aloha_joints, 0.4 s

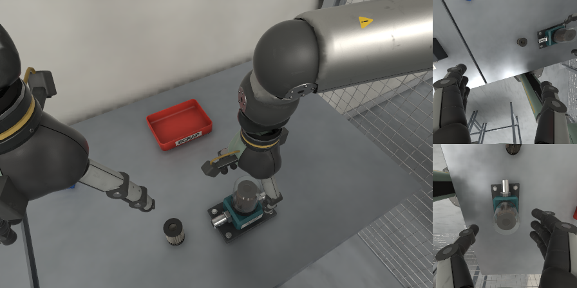R joints 110 -14 -105 82 -72 22 162, 439 158 148, 0 0 -100, 91 42 -1, 94, tips 0 -57 145, 23 55 147, 0 55 147, -23 55 147. L joints 12 134 3 131 -69 43 -134, 337 398 323, 0 0 -100, 0 -100 0, 126, tips 0 76 145, 23 -74 147, 0 -74 147, -23 -74 147. Torso joints 754. Base. Camera 188 258 625, 59 -8 -80, -12 -99 1
[0.218, 2.344, 0.061, 2.291, -1.213, 0.751, -2.343, 1.00, 0.000, 0.076, 0.145, 0.023, -0.074, 0.147, 0.000, -0.074, 0.147, -0.023, -0.074, 0.147, 1.916, -0.251, -1.838, 1.437, -1.264, 0.379, 2.836, 0.75, 0.000, -0.057, 0.145, 0.023, 0.055, 0.147, 0.000, 0.055, 0.147, -0.023, 0.055, 0.147, 0.754, 0.000, 0.000, 0.000]

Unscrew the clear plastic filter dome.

[0.219, 2.343, 0.060, 2.292, -1.213, 0.751, -2.343, 1.00, 0.000, 0.076, 0.145, 0.023, -0.074, 0.147, 0.000, -0.074, 0.147, -0.023, -0.074, 0.147, 1.832, -0.260, -1.873, 1.421, -1.240, 0.304, 2.906, 0.75, 0.000, -0.058, 0.145, 0.023, 0.055, 0.147, 0.000, 0.055, 0.147, -0.023, 0.055, 0.147, 0.754, 0.000, 0.000, 0.000]
